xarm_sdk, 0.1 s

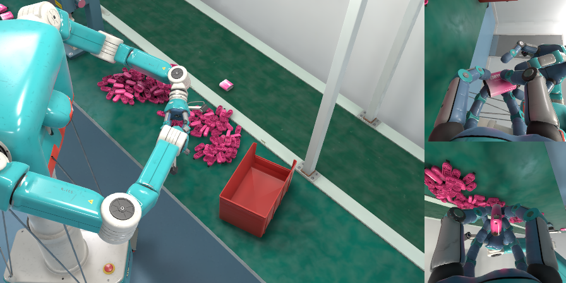R 443 80 138, 0 64 -77, -73 52 44, 45, tips 0 -28 123, 28 0 123, 0 31 123, -28 0 123. L 440 111 116, 1 -96 -28, 69 -20 69, 23, tips 0 19 120, 19 0 122, 0 -17 121, -16 0 122. Camera 539 -938 1376, 1 64 -77, 100 2 3
right.set_servo_cartesian([443.1, 80.4, 138.4, 150.1, 27.9, -140.7])
right.set_gripper_position(302)
right.move_thumb(0.0, -27.5, 122.9)
right.move_index(28.2, 0.0, 123.3)
right.move_middle(0.0, 30.7, 123.2)
right.move_ring(-28.0, 0.0, 122.6)
left.set_servo_cartesian([439.6, 110.5, 115.7, 111.8, 41.8, 15.3])
left.set_gripper_position(155)
left.move_thumb(0.0, 19.4, 120.2)
left.move_index(18.6, 0.0, 121.8)
left.move_middle(0.0, -17.1, 121.0)
left.move_ring(-15.9, 0.0, 122.2)

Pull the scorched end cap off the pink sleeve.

right.set_servo_cartesian([443.1, 72.8, 147.5, 150.2, 27.9, -140.7])
right.set_gripper_position(296)
right.move_thumb(0.0, -27.3, 122.9)
right.move_index(27.9, 0.0, 123.4)
right.move_middle(0.0, 29.7, 123.2)
right.move_ring(-28.9, 0.0, 122.6)
left.set_servo_cartesian([439.6, 110.3, 115.8, 111.9, 41.8, 15.3])
left.set_gripper_position(55)
left.move_thumb(-1.0, 2.1, 111.0)
left.move_index(-3.7, 5.0, 109.6)
left.move_middle(-6.0, 1.9, 111.0)
left.move_ring(15.1, 5.0, 98.2)
